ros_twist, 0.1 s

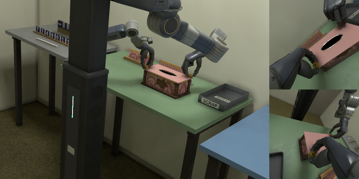R 508 -108 111, -1 0 -100, -77 64 0, 20, tips 16 29 124, 24 64 125, 6 64 125, -10 41 57, -22 41 51. L 403 110 113, 1 -1 -100, -100 5 -1, 19, tips 15 -29 124, 25 -63 126, 7 -64 126, -10 -42 56, -22 -42 51. Base. Camera -1058 -1076 764, 70 60 -39, 68 -73 10

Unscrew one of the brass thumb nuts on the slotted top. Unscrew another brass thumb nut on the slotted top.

right_twist: {linear: {x: -0.004, y: 0.001, z: -0.002}, angular: {x: -0.02, y: -0.02, z: -1.65}}
right_gripper: {position: 0.024}
right_thumb: {thumb_x: 0.001, thumb_y: -0.014, thumb_z: -0.003}
right_index: {index_x: 0.000, index_y: 0.018, index_z: -0.004}
right_middle: {middle_x: 0.000, middle_y: 0.018, middle_z: -0.004}
right_ring: {ring_x: 0.000, ring_y: 0.000, ring_z: 0.000}
right_little: {little_x: 0.000, little_y: 0.000, little_z: 0.000}
left_twist: {linear: {x: 0.001, y: -0.004, z: -0.003}, angular: {x: -0.01, y: 0.01, z: -1.65}}
left_gripper: {position: 0.023}
left_thumb: {thumb_x: 0.004, thumb_y: 0.020, thumb_z: 0.001}
left_index: {index_x: 0.002, index_y: -0.020, index_z: 0.002}
left_middle: {middle_x: 0.000, middle_y: -0.015, middle_z: 0.002}
left_ring: {ring_x: 0.000, ring_y: 0.000, ring_z: 0.000}
left_little: {little_x: 0.000, little_y: 0.000, little_z: 0.000}
cmd_vel: {linear: {x: 0.000, y: 0.000}, angular: {z: 0.00}}
